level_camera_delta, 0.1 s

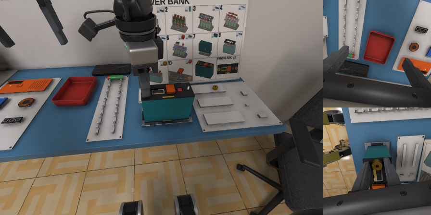R -44 206 255, 0 100 0, -28 0 96, 28. L -293 113 315, 0 100 0, -99 0 -11, 110. Base. Camera 327, 0 74 67, 100 0 0

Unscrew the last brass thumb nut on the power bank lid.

R500500500500463500487 B500500500
